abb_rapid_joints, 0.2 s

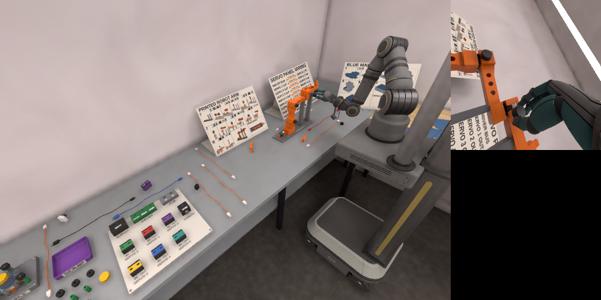R joints 54 48 20 137 -56 -101 -45, 464 -77 228, 97 -12 -20, 23 49 84, 13, tips 13 25 104, 20 53 105, 5 49 105. Torso joints 584. Base. Camera -146 997 785, 66 -43 -62, -61 -78 -11
MoveAbsJ [54.0,48.5,19.5,137.1,-55.8,-100.8,-44.6], vmax, fine, tool0;
g_MoveTo 13.4;
Set_thumb [13.1,24.8,104.3];
Set_index [20.4,52.6,105.4];
Set_middle [4.9,49.0,104.8];
Set_torso [584.1];
Set_base [0.0,0.0,0.0];

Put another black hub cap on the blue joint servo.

MoveAbsJ [55.2,57.3,21.1,129.1,-66.0,-105.7,-47.8], vmax, fine, tool0;
g_MoveTo 0.5;
Set_thumb [14.8,34.0,102.3];
Set_index [19.0,44.2,102.6];
Set_middle [4.9,47.4,104.4];
Set_base [-0.1,-0.1,0.0];
